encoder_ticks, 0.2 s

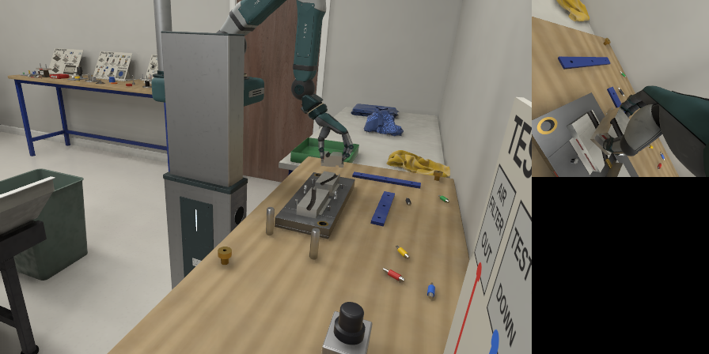R joints 90 39 142 -41 -21, 65 -388 130, -21 -7 -97, 29 -96 0, 50, tips 14 15 124, 21 79 125, 4 80 126. Torso joints 850. Base. Camera -1064 -670 490, 85 39 -36, 43 -90 4
3068,2496,3669,1584,1811,50,14,15,124,21,79,125,4,80,126,850,0,0,2048

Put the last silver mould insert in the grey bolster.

3141,2518,3656,1574,1804,35,17,52,113,20,55,120,4,65,122,850,0,0,2048
